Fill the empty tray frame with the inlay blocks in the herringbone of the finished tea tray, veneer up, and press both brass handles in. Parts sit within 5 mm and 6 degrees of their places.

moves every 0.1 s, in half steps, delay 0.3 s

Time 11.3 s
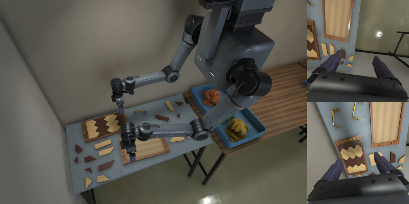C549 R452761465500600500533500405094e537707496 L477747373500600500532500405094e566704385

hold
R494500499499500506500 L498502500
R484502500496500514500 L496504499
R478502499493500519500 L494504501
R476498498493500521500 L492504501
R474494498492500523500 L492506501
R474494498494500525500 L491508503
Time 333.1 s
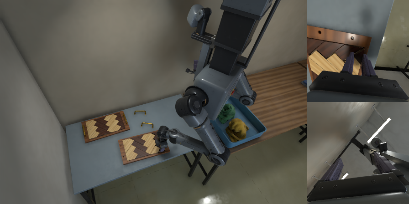C549 R584688523479402499448512415094e675741478 L525818417500600500529500404026e598740369

L500504500
L500502498
L500502500
hold
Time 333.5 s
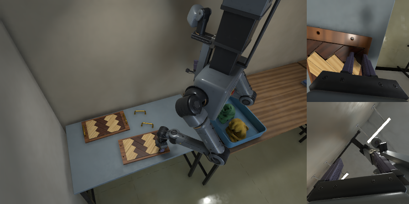C549 R584688523479402499448512415094e675741478 L525820417500600500528500404026e598740370

hold
hold
hold
hold
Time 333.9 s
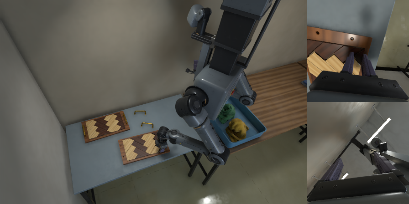C549 R584688523479402499448512415094e675741478 L525820417500600500528500404026e598740370

hold
L500500500500500500515
L500500500500500500510
hold
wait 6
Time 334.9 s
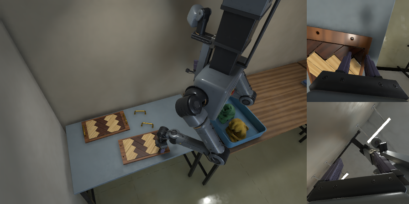C549 R584688523479402499448512415094e675741478 L525820417500600500528500404036e598740370

hold
L500494500500500500520
L500488502500502500500
L497488506500514500500
L495490509500526500500
L494494511500532500500
L496498514500532500500
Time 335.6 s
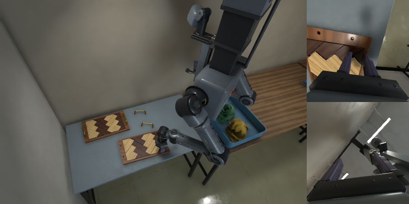C549 R584688523479402499448512415094e675741478 L525819417500600500527500404036e598740369

L496500516500532500500
L494500515500534500500
L494500515500534500500
L494498515500532500500
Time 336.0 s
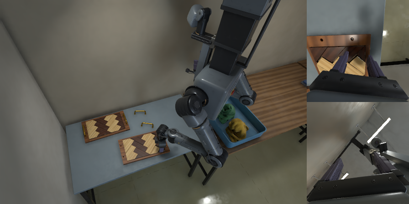C549 R584688523479402499448512415094e675741478 L524817420500600500505500400056e594741367

L494498515500532498500
L493500517500532498500
L493502519502532500500
L492504515502532500500
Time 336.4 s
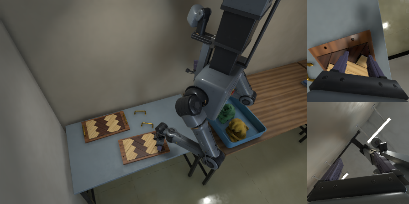C549 R584688523479402499448512415094e675741478 L523817423500600500480500402056e590744366

L496510510500520500500
L499512506
L498512502
L500510500
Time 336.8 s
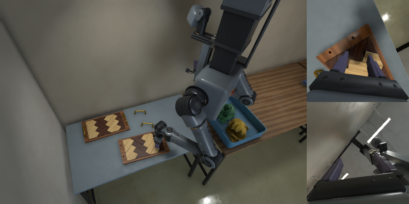C549 R584688523479402499448512415094e675741478 L521818427500600500456500410056e588746369

L500506502
hold
L500502500
hold
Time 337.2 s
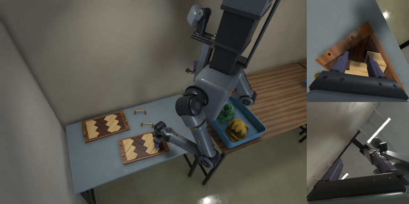C549 R584688523479402499448512415094e675741478 L521820428500600500453500412056e586747368

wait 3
L500502500500500500495
hold
hold
L500502500500500500505
hold
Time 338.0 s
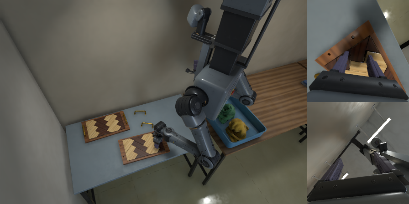C549 R584688523479402499448512415094e675741478 L521820428500600500453500411056e586747368

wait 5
L500500498
L500496498
L500490498
L500484500500500500495
L500478500
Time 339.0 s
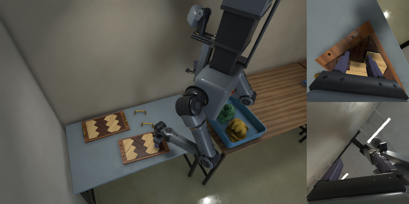C549 R584688523479402499448512415094e675741478 L521820428500600500453500411051e586747368

L500472498
L500470498
L500472498500500500495
L500478500
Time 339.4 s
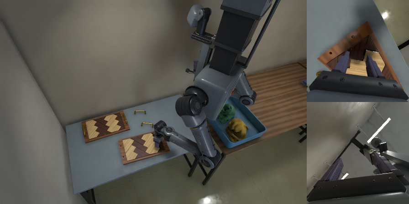C549 R584688523479402499448512415094e675741478 L521817428500600500453500412051e588747368

L502484500500500500495
L502490500
L500496500498500500495
L500500500
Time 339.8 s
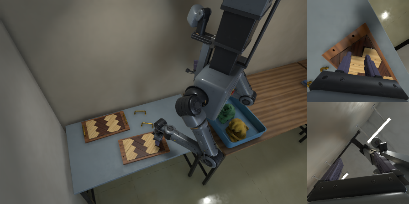C549 R584688523479402499448512415094e675741478 L521811427500600500453500412041e589746369

hold
hold
B500500508
B500500522
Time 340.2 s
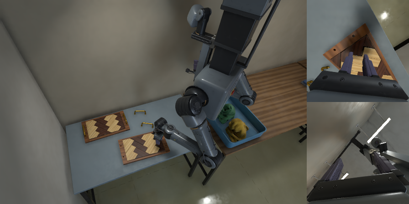C549 R584688523479402499448512415094e675741478 L521810427500600500453500412031e589746368

L500500500500500500503 B500500537
B500500550
B500500560
B500500566
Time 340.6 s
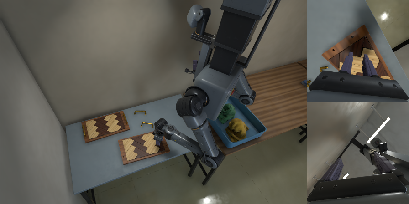C549 R581688523479402498451512414094e673741480 L522810425500600500456500410031e591746368

L500500500500500500503 B500500569
L500500500500500500496 B500500568
B500500563
B500500555
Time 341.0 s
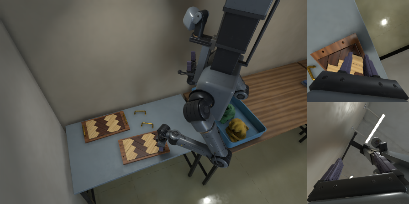C549 R568688519480402494467512407094e666741494 L527810413500600500473500404034e605746369

L500500500500500500506 B500500544
B500500530
B500500515
hold
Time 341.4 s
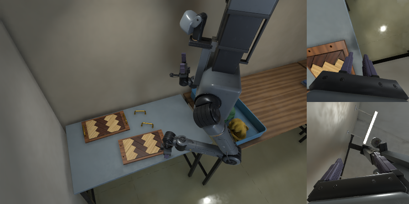C549 R554688513481402491486512402094e655741507 L534810400500600500492500400030e620746373

hold
hold
hold
hold
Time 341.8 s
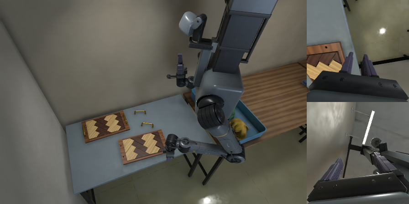C549 R550688511482402489491512401094e651741510 L537810397500600500498500400030e624746374

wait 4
R482508499499498492460
R460518498497498483460
R440526497494498475460
R426532497493496469460
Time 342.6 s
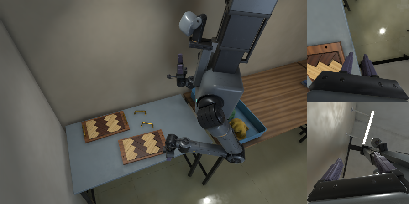C549 R550688511481402489492512401094e652741510 L537810397500600500498500400030e624746374

R422538496493494465460
R422542496493494465472
R424546494493494465500
R426550493492494462500
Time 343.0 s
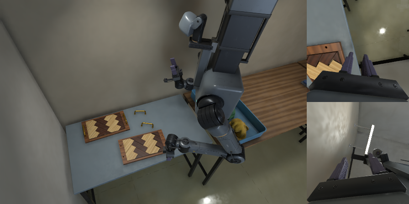C549 R536695510462408493497509400055e648743510 L537810397500600500498500400030e624746374

R426552493492494462500
R427554491491494464500
R429558487493492465500
R433566488494492463500
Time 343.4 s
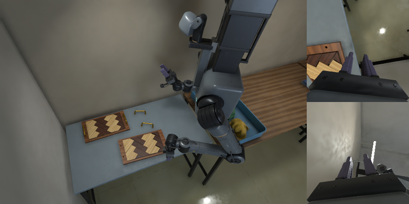C549 R519705508439421495503503400034e644747509 L537810397500600500498500400030e624746374

R437568488492494462500
R439570486492494462500
R442566485493494465500
R446564483493494465500
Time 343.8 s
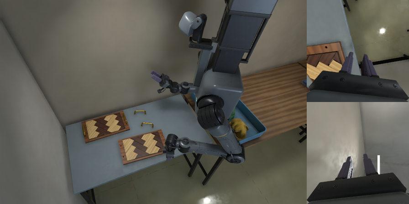C549 R504719506420440495508496400034e639750508 L537810397500600500498500400030e624746374

R450566480493492465500
R455570477493492465500
R459570475496494463500
R464570474496494463500
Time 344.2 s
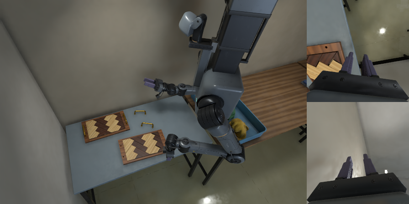C549 R491734502407463494511488401034e634753506 L537810397500600500498500400030e624746374

R469572475493494465500
R473572476495494465500
R480572475496494463500
R486570472496496463500
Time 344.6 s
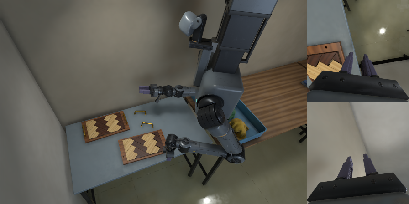C549 R482750496401490490512480403034e628756505 L537810397500600500498500400030e624746374

R490570470498496463500e478506482
R494570473498494463500
R496568475498494463500
R497566477500496464500
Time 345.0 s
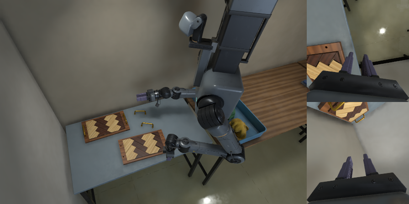C549 R478766490402517486509474404034e623758503 L537810397500600500498500400030e624746374

R504564474500496464500
R510562473500496464500
R514558476502496464500
R516554478504496464500
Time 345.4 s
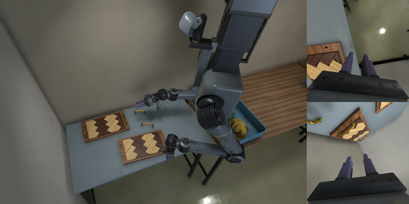C549 R478781485411543483505471404034e618759501 L537810397500600500498500400030e624746374

R519552481504498464500
R525550482504498464500
R528544486504498462500
R528540488506498462500
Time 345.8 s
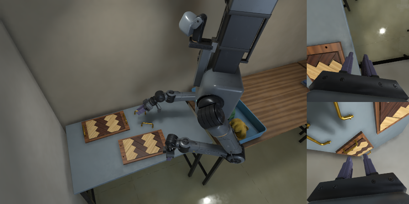C549 R481793479427565481500472404034e612761499 L537810397500600500498500400030e624746374

R528536490508498465500
R531532493508498465500
R535526497509498465500
R537524498509500465500
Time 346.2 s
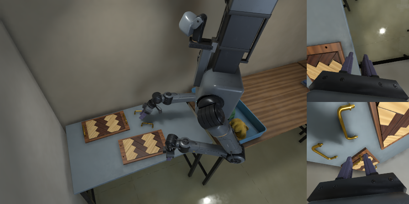C549 R488803476448584483494476403034e606762498 L537810397500600500498500400030e624746374

R537520498511500465500
R537518498512500463500
R534514503513500466500
R532510503513500468500
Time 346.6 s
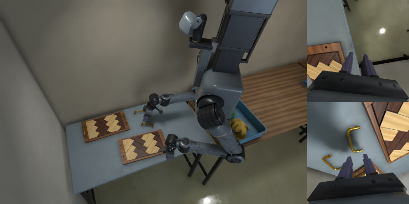C549 R496809476472595489489486402034e599763504 L537810397500600500498500400030e624746374

R528522504510500477500
R520532503504500488500
R514530502
R506520501
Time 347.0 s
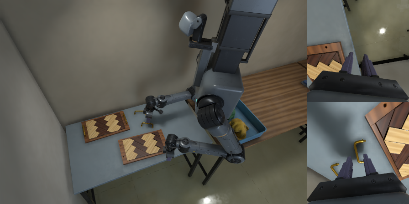C549 R503812476496600499487498401034e589763508 L537810397500600500498500400030e624746374

R500510500
hold
R500500500
hold
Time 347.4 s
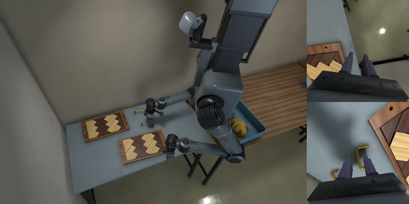C549 R506818476500600500487500401034e590763507 L537810397500600500498500400030e624746374

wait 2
R500506500500500500492
R502512498
R502518498
R504520499
R502520500
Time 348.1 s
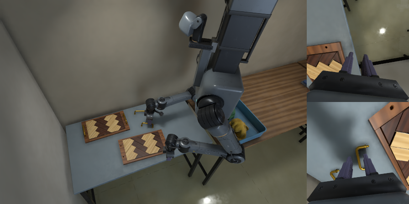C549 R505818476500600500487500401034e590763507 L537810397500600500498500400030e624746374

R500518500
R500514500
R502510500
R502506500
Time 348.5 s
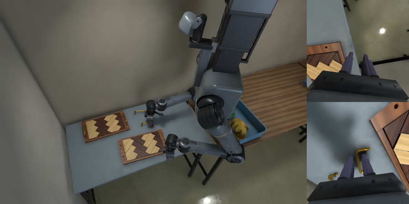C549 R506823476500600500487500401026e591763507 L537810397500600500498500400030e624746374

R498504500
R498502500
hold
hold
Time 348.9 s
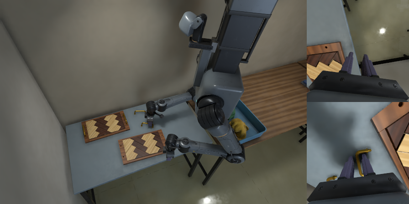C549 R506825476500600500487500401026e591763506 L537810397500600500498500400030e624746374

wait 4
R500502500
R500504502500500500493
hold
R500502500
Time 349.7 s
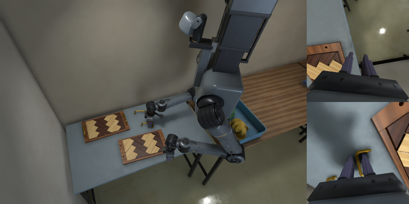C549 R506825476500600500487500401026e591763506 L537810397500600500498500400030e624746374

R500500498500500500504
R500500500500500500504
R500500500500500500504
hold
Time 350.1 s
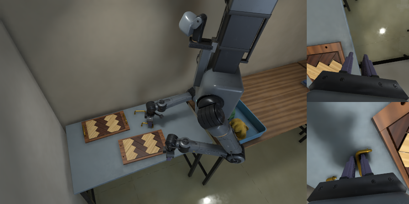C549 R506826476500600500487500401019e591763506 L537810397500600500498500400030e624746374

R500500500500500500504
R500500500500500500495
hold
hold
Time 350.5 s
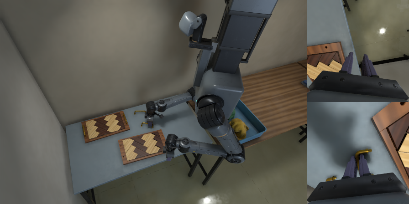C549 R506826476500600500487500401013e591763506 L537810397500600500498500400030e624746374

hold
R500500500500500500496
R500500500500500500497
hold
R500500500500500500497
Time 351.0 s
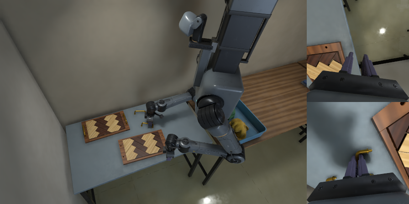C549 R506826476500600500487500401009e591763506 L537810397500600500498500400030e624746374

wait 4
R500496500
R498492500
R498486500
R498482500
R500482502
R502484502
